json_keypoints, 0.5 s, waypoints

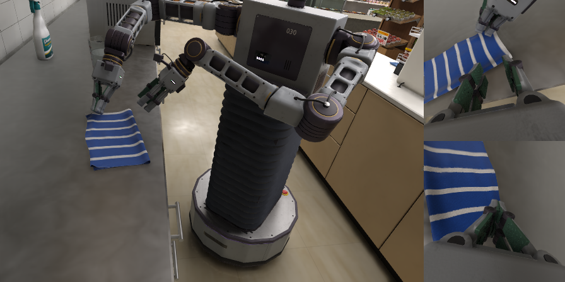R 620 -359 889, 60 23 -77, 45 -89 10, 0. L 512 -250 924, 47 -49 -73, -72 -69 0, 42. Camera 1114 354 1346, -73 -41 -55, -56 82 13
{"right": {"points": [547.6, -386.2, 980.9, 615.4, -350.4, 888.1, 624.5, -368.1, 890.0]}, "left": {"points": [455.6, -191.6, 1011.7, 489.8, -271.7, 923.5, 534.5, -228.7, 923.6]}}

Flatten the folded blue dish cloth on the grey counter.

{"right": {"points": [547.3, -386.8, 969.5, 615.1, -351.0, 876.6, 624.1, -368.8, 878.5]}, "left": {"points": [455.5, -191.3, 1011.7, 489.7, -271.4, 923.5, 534.4, -228.5, 923.6]}}
